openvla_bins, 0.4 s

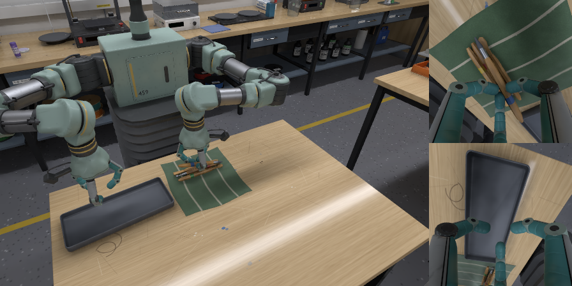R -304 133 732, 1 79 61, -22 -60 77, 37, tips 0 -27 133, 23 13 133, -23 13 133. L -58 68 878, 0 79 61, 44 55 -71, 11, tips 0 18 132, 10 -6 132, -8 -6 132. Base. Camera 628, 0 -79 -61

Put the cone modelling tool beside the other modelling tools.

128 128 128 128 128 128 67 128 128 128 128 128 128 128 128 128 126 127 135 127 122 123 0 128 128 128 128 128 128 128 128 128 128 128 128
